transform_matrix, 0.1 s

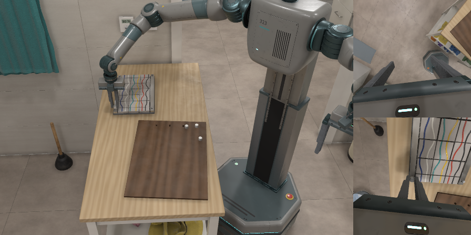R 514 -652 59, 0 0 -100, -67 75 0, 17. L 539 487 477, 0 0 -100, 0 -100 0, 128. Base. Camera 1397 626 1262, -56 -52 -65, -68 73 0
right matrix: -0.746 -0.666 -0.003 0.514 -0.666 0.746 0.002 -0.652 0.001 0.003 -1.000 0.059; gripper: 0.017
left matrix: 1.000 0.000 -0.002 0.539 0.000 -1.000 -0.001 0.487 -0.002 0.001 -1.000 0.477; gripper: 0.128
base: 0.000 0.000 0.000

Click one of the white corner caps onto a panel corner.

right matrix: -0.746 -0.666 -0.001 0.515 -0.666 0.746 0.001 -0.652 0.001 0.001 -1.000 0.052; gripper: 0.008
left matrix: 1.000 0.000 -0.001 0.539 0.000 -1.000 -0.001 0.487 -0.001 0.001 -1.000 0.477
